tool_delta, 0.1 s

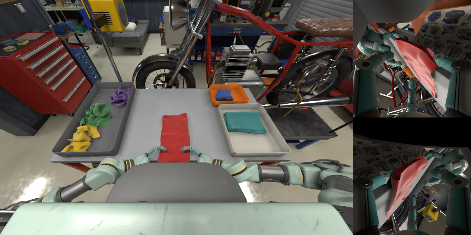R 31 583 184, -83 47 29, -44 -88 16, 87, tips 0 -51 147, 45 26 147, -45 26 147. L -59 579 185, 83 47 31, -44 88 -17, 87, tips 0 51 147, 45 -26 147, -45 -26 147. Base. Head 0 52. Camera 1489, 0 79 61, 100 0 0

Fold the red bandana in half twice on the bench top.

R500493500500500500478t500512500i491494500m509495500 L500507499500500500477t500488500i491506500m509506500 E500500
